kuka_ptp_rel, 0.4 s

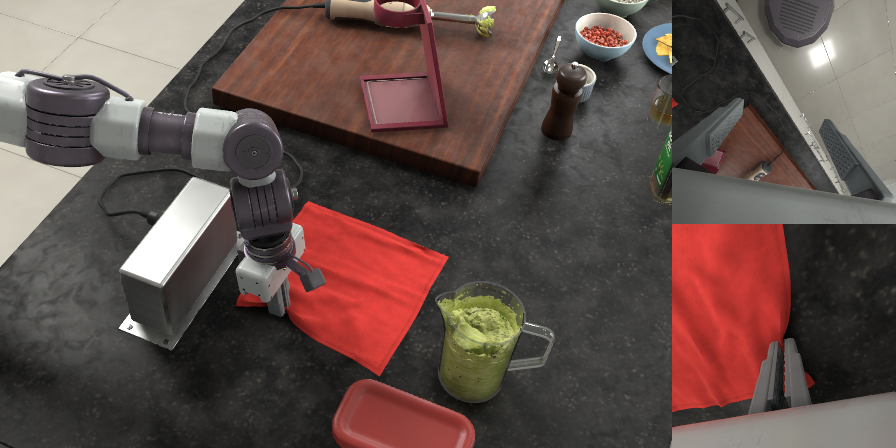R joints 102 48 -127 37 -74 24 -51, 545 -599 -3, 6 -7 -100, -74 -67 0, 6. L joints 159 -4 -134 87 -39 70 -173, 446 -13 318, 0 0 -100, 0 100 0, 104. Torso joints 689. Camera 326 -1323 1025, 26 62 -74, 93 -36 2

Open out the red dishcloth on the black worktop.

R: PTP_REL {A1 1.68, A2 0.06, A3 -0.19, A4 0.41, A5 -1.45, A6 -0.27, A7 -0.40}
R: GRIP(6.9)
L: PTP_REL {A1 0.14, A2 0.19, A3 0.12, A4 0.27, A5 -0.03, A6 -0.10, A7 0.06}
